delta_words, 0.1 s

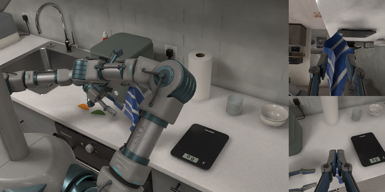R -86 575 901, 60 58 55, 67 0 -74, 2. L -167 740 964, 73 46 -50, 57 0 82, 36. Base. Camera 888, -4 58 82, 100 7 0

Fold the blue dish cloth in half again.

R right 0 tipaway 0 close 1 L right 4 up 3 near 3 tipaway 0 B500500500
